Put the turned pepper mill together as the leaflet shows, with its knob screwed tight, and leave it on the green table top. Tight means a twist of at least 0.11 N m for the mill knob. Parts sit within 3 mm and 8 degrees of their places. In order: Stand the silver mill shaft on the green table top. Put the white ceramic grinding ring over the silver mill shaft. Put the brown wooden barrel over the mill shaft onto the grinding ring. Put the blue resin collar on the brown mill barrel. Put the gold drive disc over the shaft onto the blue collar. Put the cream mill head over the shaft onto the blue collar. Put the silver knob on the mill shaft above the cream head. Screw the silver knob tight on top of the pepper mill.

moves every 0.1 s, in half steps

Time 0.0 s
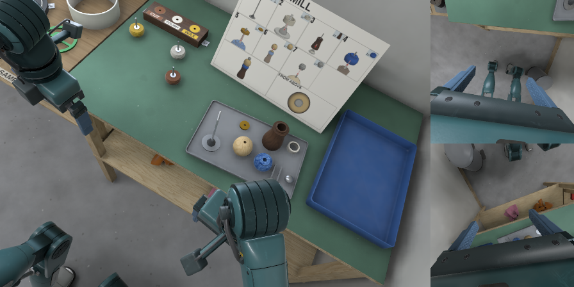C562 R526638271500600500421500561110e533616204 L448633328501600500579500439110e376591350

hold
B505499500
B517498501
B533496503
B545494504
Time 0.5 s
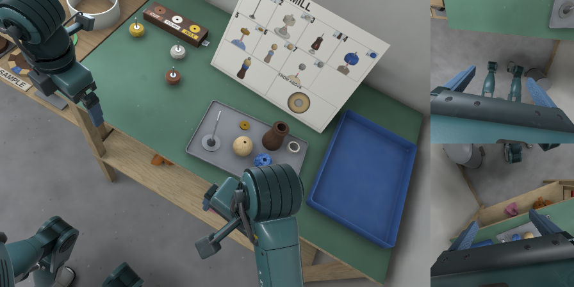C562 R532638278500600500420500560110e538616210 L454633335501600501580500439110e381591355

B552493504
B550494504
B542495503
B528496502
hold
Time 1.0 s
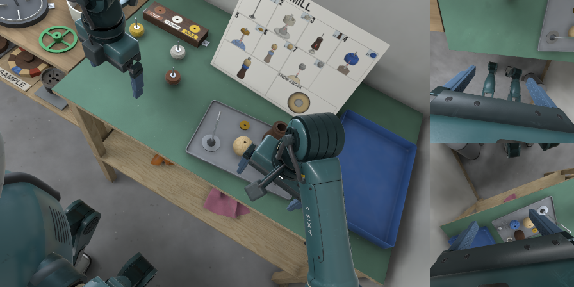C562 R548639296500600500420500559110e556616229 L469634352500600500580500440110e396591372

hold
hold
hold
hold
hold
hold
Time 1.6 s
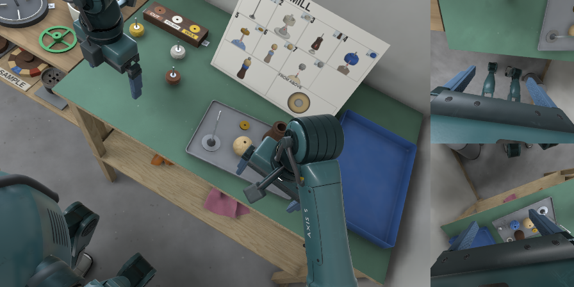C562 R547638295500600500420500559110e556616228 L468633351501600500580500440110e396591371

R500504500 L500504500
R500518500e500518500 L500518500e500518500
R500534500e500536500 L500534500e500536500
R500546500e500544500 L500546500e500546500
R500552500e500546498 L500552500e500548502
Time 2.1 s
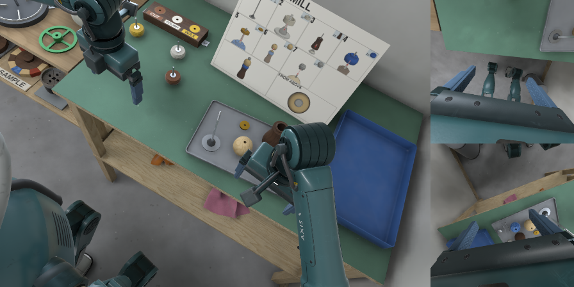C562 R547645295500600500420500559110e556622228 L468640351501600500580500440110e396598371

R500548500e500546498 L500550500e500544502
R500540500e500540500 L502540500e500538500
R500534500e500536502 L500534500e500536498
R500524500e499530504 L500522500e500530498
L500508500
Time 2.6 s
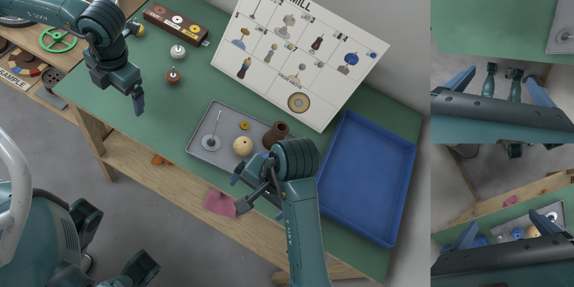C562 R547655295500600500420500559110e556633228 L468651351501600500580500440110e396608371

hold
hold
hold
hold
R495498495500516500500e499492496
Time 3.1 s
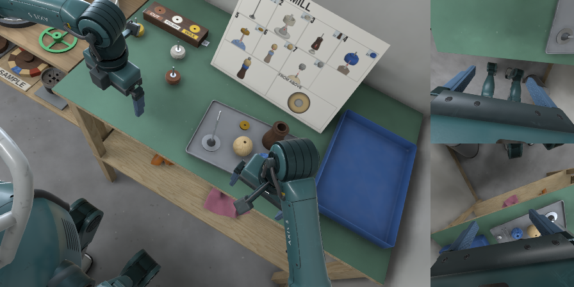C562 R547656295500600500420500559110e556633228 L468651351501600500580500440110e396608371

R489494492500532500500e498484489
R488494489500536500500e497478485
R487496491500536502500e497478485
R487496491500536502500e497480485
R487494491498536502500e496478487
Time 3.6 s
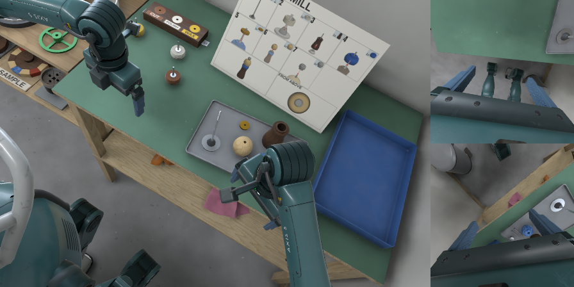C562 R543654292499600500446500584110e555628225 L468651351501600500580500440110e396609371

R490494490497536504500e496480489
R489494492499536504500e494478487
R489494492499536504500
R489492492499536504500
R491492494499536504500
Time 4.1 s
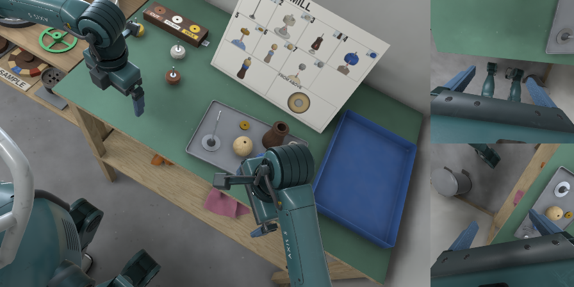C562 R540652290495600499478500597110e554624222 L468651351501600500580500440110e396609371

R491494494499536506500
R491494496499536506500
R493492496499536506500
R492490498501536506500
R492492498500536508500
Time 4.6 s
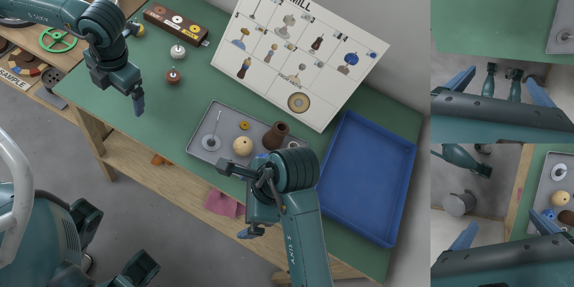C562 R537650289490599501512500599110e554623220 L468651351501600500580500440110e396609371

R492492498502534509500
R494490501503534507500
R491488502502536509500
R493488505502536509500
R495490507504534509500
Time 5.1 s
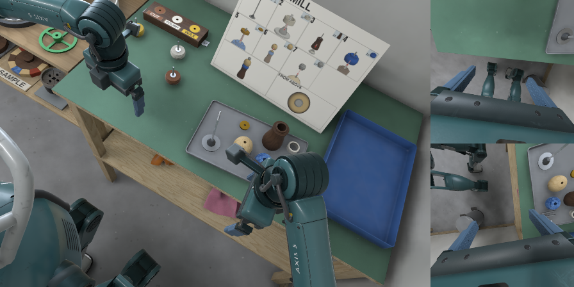C562 R535648290484598507542500591110e553623218 L468651351501600500580500440110e396609371

R495490507506534509500e496496487
R495488507506534509500e495494483
R495488507507534507500
R496490509507534507500
R498488510509534508500
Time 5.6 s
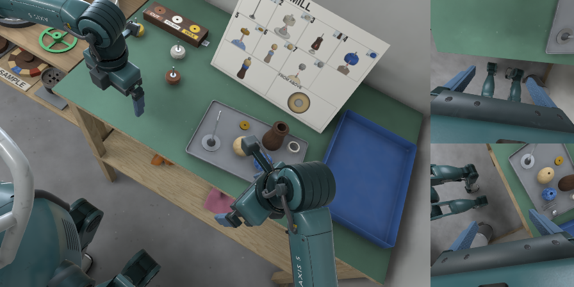C562 R534644292480596520571500570110e552623214 L468651351501600500580500440110e396609371

R498486512511534508500
R499486514511534508500
R501486515511534508500
R502486513511534508500
R503486515513534507500
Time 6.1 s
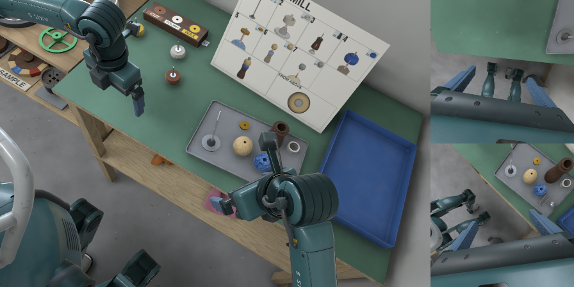C562 R534641296482592534589500546110e552624210 L468651351501600500580500440110e396609371

R505486517513532505500
R507486518513532505500
R507486518516534503500
R509486518516534503500
R511484518516532503500
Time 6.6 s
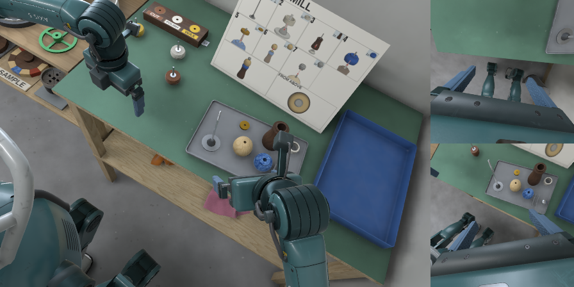C562 R536636301493585552599500513110e551625207 L468651351501600500580500440110e396609371

R513484519516532501500
R515484519516532499500
R516484520518532500500
R518484520519532498500
R521484518517530497500
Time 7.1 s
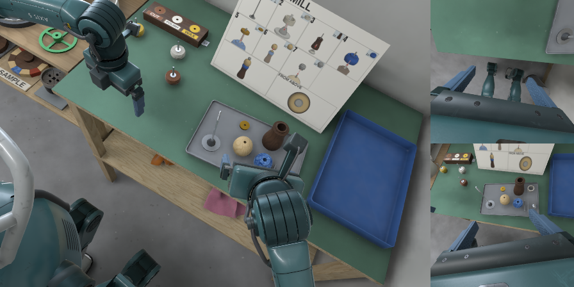C562 R540632307512575565598500482110e550625206 L468651351501600500580500440110e396609371

R519486516515526497500
R512492511511518498500
R505498505
hold
hold
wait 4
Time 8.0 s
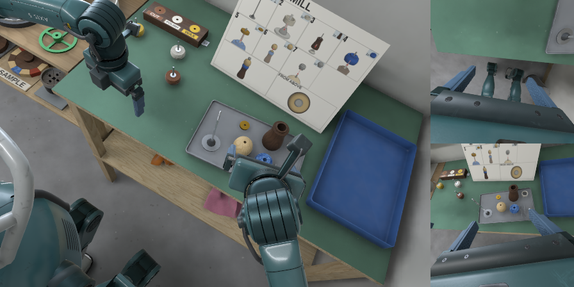C562 R543630309520571568596500472110e551625206 L468651351501600500580500440110e396609371

R498500498
hold
hold
hold
R489514516500500500460 L475500513500492500500
R475530534500498498460 L450500527500484500500
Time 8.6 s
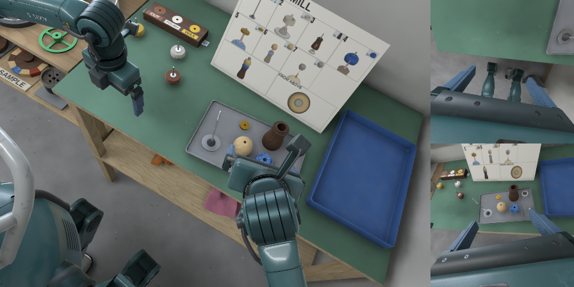C562 R542632310520571568596500472108e551625207 L466651352501600500582500442110e394609372

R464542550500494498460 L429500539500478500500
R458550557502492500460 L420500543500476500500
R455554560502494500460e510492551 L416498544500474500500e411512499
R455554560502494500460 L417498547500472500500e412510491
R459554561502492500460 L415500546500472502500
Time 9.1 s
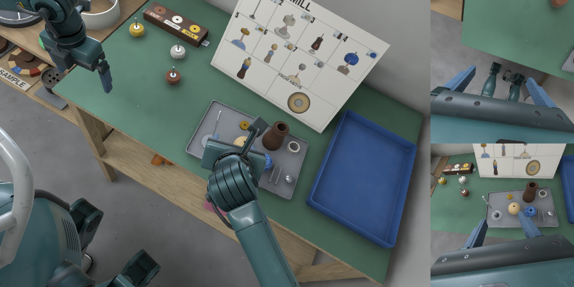C562 R530645325516570570597500477063e554623221 L444651364501600501593499463110e371613372

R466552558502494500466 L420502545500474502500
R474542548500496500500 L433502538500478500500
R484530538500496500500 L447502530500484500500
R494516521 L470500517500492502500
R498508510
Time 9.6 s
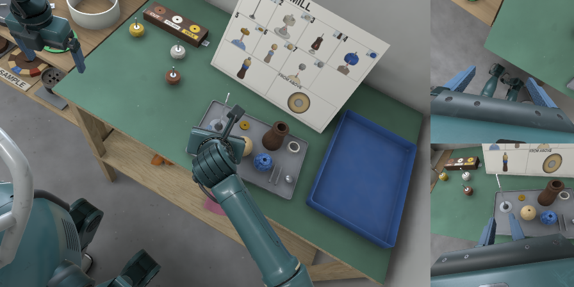C562 R524655337513570570598500481029e555625233 L428651373501600500598499480110e356618369

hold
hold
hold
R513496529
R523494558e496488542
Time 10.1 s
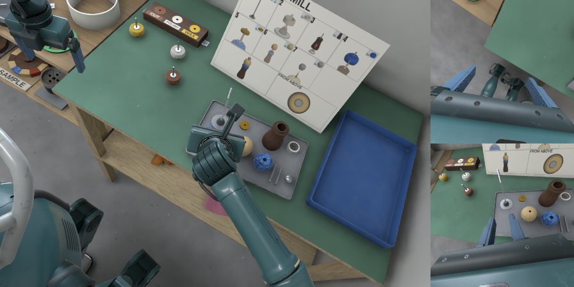C562 R525655338513570570598500481029e555625235 L428651373500600500598500480110e356618369

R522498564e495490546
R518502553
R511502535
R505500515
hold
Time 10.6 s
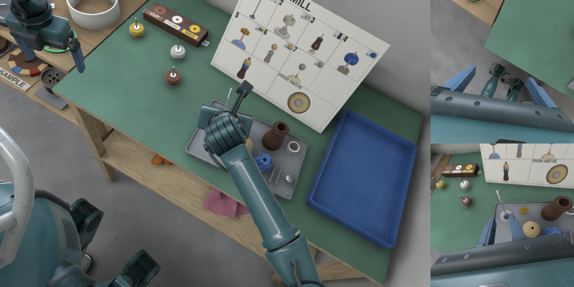C562 R529655351513570570598500481029e554624244 L428651373500600500598500480110e356618369

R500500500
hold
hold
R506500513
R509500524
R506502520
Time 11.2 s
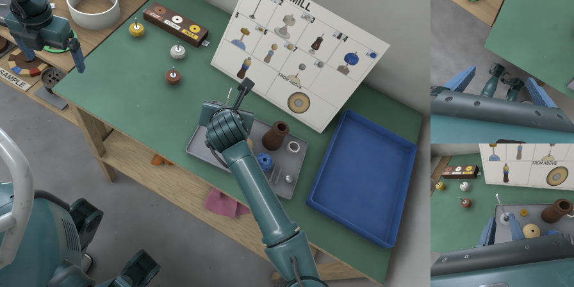C562 R530655353513570570598500481029e553624246 L428651373500600500598500480110e356618369

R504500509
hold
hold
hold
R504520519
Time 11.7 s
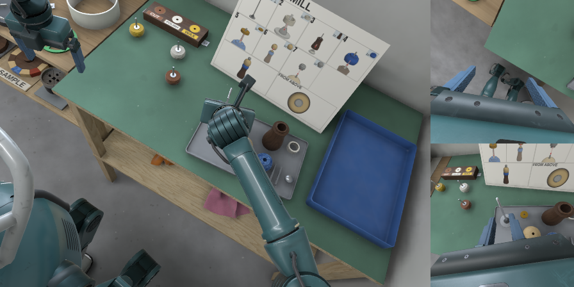C562 R531655356513570571598500481029e553624247 L428651373500600500598500480110e356618369

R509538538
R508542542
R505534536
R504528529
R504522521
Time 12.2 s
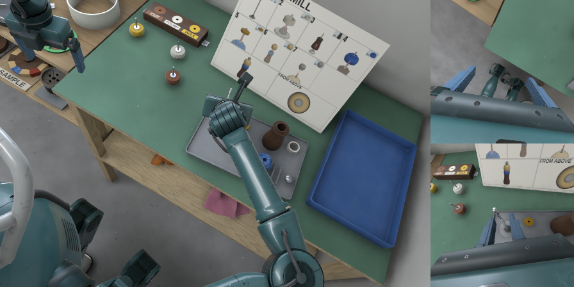C562 R533665365513570570598500481029e552629255 L428651373500600500598500480110e356618369

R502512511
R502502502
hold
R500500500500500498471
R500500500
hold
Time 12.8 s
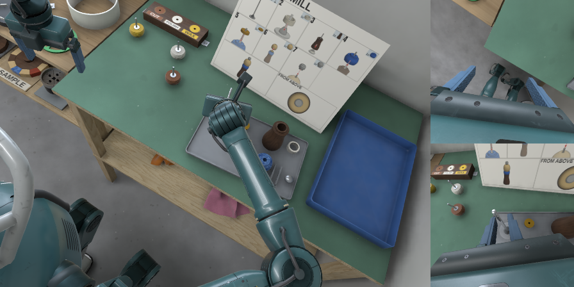C562 R533666366514570570598499481019e551629256 L428651373500600500598500480110e356618369

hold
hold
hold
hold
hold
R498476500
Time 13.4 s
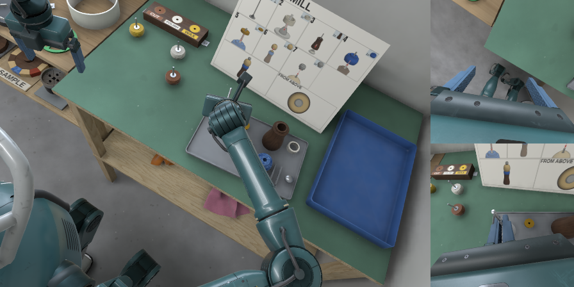C562 R533666366514570571598499481005e551629256 L428651373500600500598500480110e356618369

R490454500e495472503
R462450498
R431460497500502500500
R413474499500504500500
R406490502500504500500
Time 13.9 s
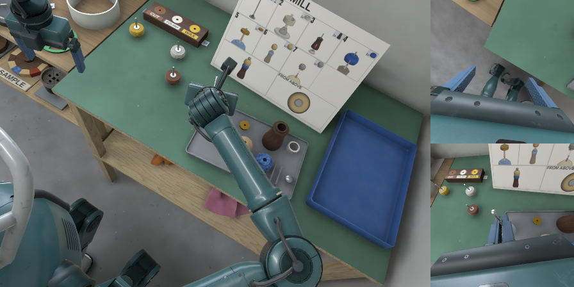C562 R520656366515570570598499480005e548623261 L428651373500600500598500480110e356618369

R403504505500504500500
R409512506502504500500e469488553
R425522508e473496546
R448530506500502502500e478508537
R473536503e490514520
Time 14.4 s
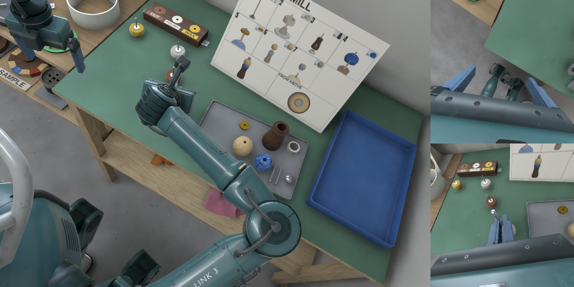C562 R498660368517569570597500477005e541621274 L428651373500600500598500480110e356618369

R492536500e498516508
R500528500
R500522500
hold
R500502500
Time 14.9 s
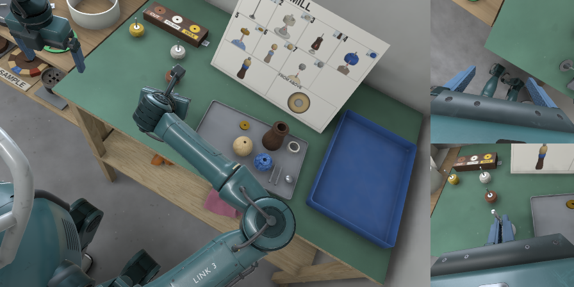C562 R497667368517570570597500477005e541625275 L428651373500600500598500480110e356618369

hold
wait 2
R500500500500500498519
hold
R500500500500500500500
hold
